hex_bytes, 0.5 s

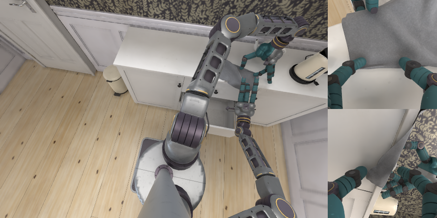R 630 898 517, 27 -1 96, -32 -94 8, 78, tips 0 -55 232, 37 164 206, 0 52 234, -37 164 206. L 661 838 657, -13 99 -3, -87 -10 48, 85, tips 0 58 232, 37 -161 210, 0 -55 235, -37 -164 206. Camera 1733, 0 93 37, 100 0 0

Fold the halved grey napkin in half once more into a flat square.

7D589380180080577B9CA8008008008008008008008008008008008008017FE800800800801926800800800800800800800800800800800800
